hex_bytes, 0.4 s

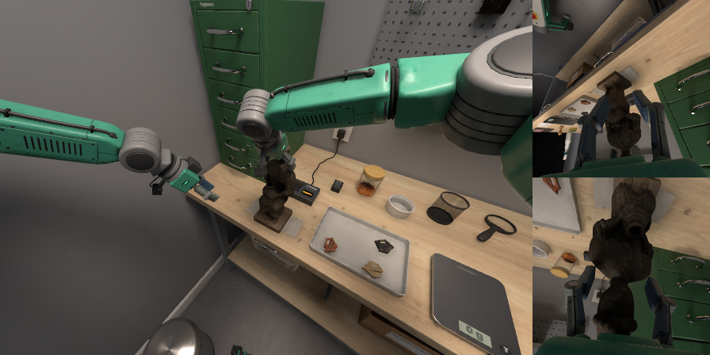R 41 350 462, 27 86 42, -84 0 54, 75. L -161 410 393, 47 85 25, -48 0 88, 38. Base. Head 8 42. Camera 604, 0 67 75, 100 0 0

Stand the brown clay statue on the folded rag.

8AF7F07718008008005B0800800800800800800AB6800800800800800
